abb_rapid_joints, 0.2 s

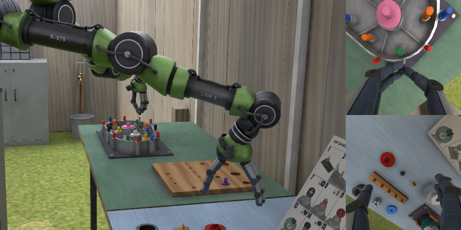R joints 3 72 3 11 -114 18, 706 -236 134, 0 -1 -100, 94 -34 0, 126, tips 0 -75 146, 12 74 147, -12 74 147. L joints 69 53 40 -35 -84 -105, 274 877 116, 5 -5 -100, -80 60 -7, 1, tips 0 9 145, 12 -9 147, -12 -9 146. Torso joints 655. Base. Camera 668 -1392 567, -10 97 -20, 99 11 3
T_ROB_R: MoveAbsJ [3.3,72.4,3.3,11.3,-114.0,17.7], vmax, fine, tool0;
T_ROB_R: g_MoveTo 126.1;
T_ROB_R: Set_thumb [0.0,-74.9,145.6];
T_ROB_R: Set_index [11.5,73.6,146.7];
T_ROB_R: Set_middle [-11.5,73.6,146.7];
T_ROB_L: MoveAbsJ [69.2,53.4,39.9,-34.8,-84.0,-105.4], vmax, fine, tool0;
T_ROB_L: g_MoveTo 1.1;
T_ROB_L: Set_thumb [0.0,9.4,145.5];
T_ROB_L: Set_index [11.5,-8.7,146.5];
T_ROB_L: Set_middle [-11.5,-8.8,146.4];
Set_torso [655.0];
Set_base [0.0,0.0,0.0];

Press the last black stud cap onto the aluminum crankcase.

T_ROB_L: MoveAbsJ [69.2,53.3,40.2,-34.8,-84.0,-105.5], vmax, fine, tool0;
T_ROB_L: g_MoveTo 0.0;
T_ROB_L: Set_thumb [0.0,5.2,143.9];
T_ROB_L: Set_index [11.5,-5.2,145.0];
T_ROB_L: Set_middle [-11.5,-6.6,145.4];
